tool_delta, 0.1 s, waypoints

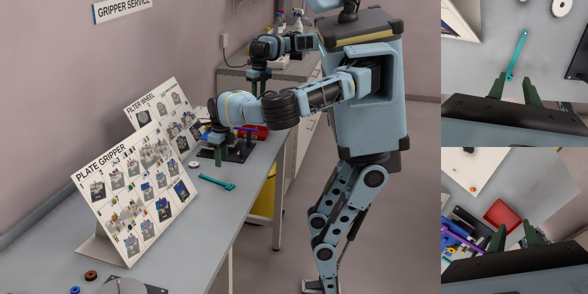R 162 657 1855, 0 100 0, 80 0 61, 35. L -7 732 1373, 0 100 0, 47 0 88, 36. Base. Camera 828, -1 44 90, 100 1 0

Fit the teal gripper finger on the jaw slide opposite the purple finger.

R500499500500500499501 L499492515500500515500 B500500500
